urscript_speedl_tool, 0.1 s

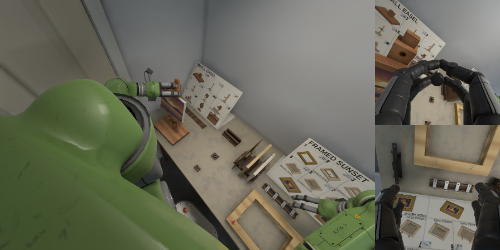R 495 671 29, 0 100 0, -75 0 66, 126, tips 18 -74 147, 18 74 147, -18 74 147, -18 -74 147. L -56 472 527, 86 36 36, 51 -66 -55, 0, tips 19 7 142, 18 -3 140, -18 -17 146, -18 17 146. Base. Head 42 55. Camera 853, 0 82 57, 100 0 0

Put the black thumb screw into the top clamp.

speedl(in_tool([0.000, 0.000, 0.000, 0.00, 0.00, 0.00]), a=5) # right
rq_move(0) # right
set_thumb([0.000, 0.000, 0.000]) # right
set_index([0.000, 0.000, 0.000]) # right
set_middle([0.000, 0.000, 0.000]) # right
set_ring([0.000, 0.000, 0.000]) # right
speedl(in_tool([0.102, -0.159, -0.096, 0.12, 0.78, -0.17]), a=5) # left
rq_move(255) # left
set_thumb([0.000, 0.000, 0.000]) # left
set_index([0.000, 0.000, 0.000]) # left
set_middle([0.000, 0.000, 0.000]) # left
set_ring([0.000, 0.000, 0.000]) # left
set_base([0.000, 0.000, 0.00])
set_head([0.00, 0.00])
